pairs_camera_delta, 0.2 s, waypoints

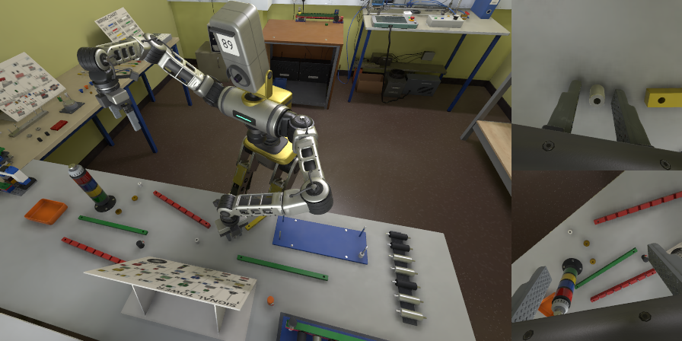R -446 -174 824, 4 67 74, 79 43 -43, 110. L -85 255 943, 4 67 74, 89 -36 28, 36. Base. Camera 1665, -4 -67 -74

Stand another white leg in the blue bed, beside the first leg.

R: position x=+0 y=+0 z=+0 | L: position x=+0 y=+1 z=+0 rotation rx=+0.1 ry=+0.0 rz=+0.4 grip=-36 | base forward=-1 left=+0 turn_left=+0.0
